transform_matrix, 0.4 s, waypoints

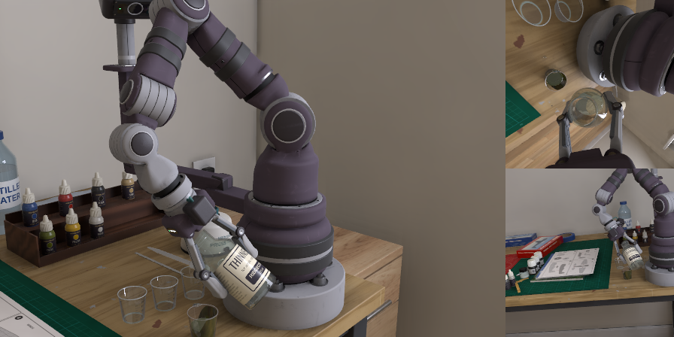R 126 22 98, -49 26 -83, -86 -1 51, 48. Camera 554 437 379, -72 -64 -26, -67 74 1
matrix: -0.129 -0.860 -0.494 0.126 -0.964 -0.007 0.265 0.022 -0.231 0.510 -0.828 0.098; gripper: 0.048

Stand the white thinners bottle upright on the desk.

matrix: -0.012 -0.966 -0.259 0.142 -0.979 0.064 -0.191 -0.074 0.201 0.252 -0.947 0.117; gripper: 0.036
